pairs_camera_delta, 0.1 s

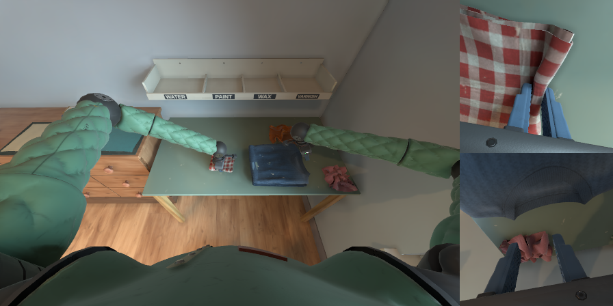R 429 11 866, 47 54 70, 0 -79 61, 41. L -56 102 989, 1 58 81, -14 81 -58, 14. Base. Head 0 52. Camera 1621, 0 -61 -79

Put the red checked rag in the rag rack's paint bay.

R: position x=+0 y=+0 z=+0 | L: position x=+1 y=-3 z=+4 rotation rx=+0.0 ry=-0.1 rz=+0.1 grip=-7 | base forward=+0 left=+0 turn_left=+0.0
